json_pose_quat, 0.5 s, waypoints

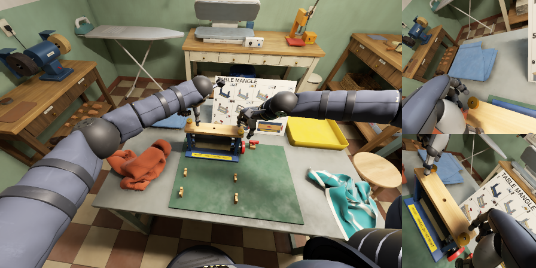R 533 -268 220, -6 6 -100, 98 19 -5, 38, tips 15 10 124, 15 84 125, 6 44 74, -10 41 64, -22 40 58. L 634 -65 225, -8 -4 -100, -88 -47 9, 47, tips 15 -4 125, 15 -89 125, 6 -43 74, -10 -40 66, -21 -39 60. Base. Camera 126 -14 708, 65 -12 -76, -18 -98 0
{"right": {"position": [0.533, -0.268, 0.220], "rotation": [0.043, -0.637, -0.769, -0.005], "gripper": 0.038, "thumb": [0.015, 0.010, 0.124], "index": [0.015, 0.084, 0.125], "middle": [0.006, 0.044, 0.074], "ring": [-0.010, 0.041, 0.064], "little": [-0.022, 0.040, 0.058]}, "left": {"position": [0.634, -0.065, 0.225], "rotation": [0.038, 0.856, -0.515, -0.021], "gripper": 0.047, "thumb": [0.015, -0.004, 0.125], "index": [0.015, -0.089, 0.125], "middle": [0.006, -0.043, 0.074], "ring": [-0.010, -0.040, 0.066], "little": [-0.021, -0.039, 0.060]}, "base": [0.000, 0.000, 0.000]}

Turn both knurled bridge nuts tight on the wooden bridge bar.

{"right": {"position": [0.517, -0.271, 0.204], "rotation": [0.027, -0.624, -0.780, 0.037], "gripper": 0.047, "thumb": [0.015, 0.004, 0.124], "index": [0.015, 0.089, 0.125], "ring": [-0.010, 0.040, 0.066], "little": [-0.021, 0.040, 0.059]}, "left": {"position": [0.635, -0.065, 0.205], "rotation": [0.039, 0.853, -0.519, -0.022], "thumb": [0.015, -0.004, 0.124]}}
